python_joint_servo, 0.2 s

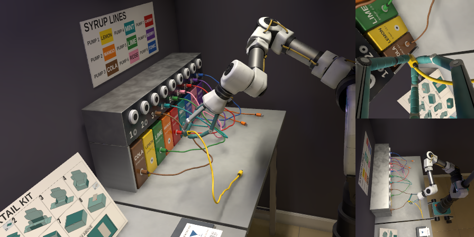R joints 121 17 -105 123 70 -78 -11, 582 91 1126, 64 7 -76, -42 87 -27, 11, tips 0 -18 197, 9 4 197, -8 5 197. Torso joints 346. Base. Camera 128 1101 1681, 40 -82 -41, -91 -39 -10
arm.servo_j([2.119, 0.305, -1.827, 2.149, 1.219, -1.353, -0.193])
arm.gripper.move(0.011)
arm.move_thumb(0.000, -0.018, 0.197)
arm.move_index(0.009, 0.004, 0.197)
arm.move_middle(-0.008, 0.005, 0.197)
torso.move(0.346)
base.move(0.000, 0.000, 0.000)

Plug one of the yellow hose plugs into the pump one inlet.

arm.servo_j([2.125, 0.172, -2.005, 1.953, 0.977, -1.277, -0.536])
arm.gripper.move(0.022)
arm.move_thumb(0.000, 0.002, 0.190)
arm.move_index(-0.022, -0.012, 0.181)
arm.move_middle(0.024, -0.010, 0.181)
